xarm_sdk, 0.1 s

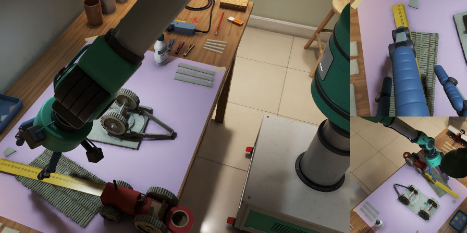R 759 581 869, 55 5 -83, 48 -84 27, 90. Camera 326 885 1512, 21 -61 -76, -94 -34 1
arm.set_servo_cartesian([758.9, 580.5, 869.3, 162.0, -29.1, 38.7])
arm.set_gripper_position(598)

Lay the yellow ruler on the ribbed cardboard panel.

arm.set_servo_cartesian([757.1, 580.0, 878.9, 162.0, -28.7, 38.6])
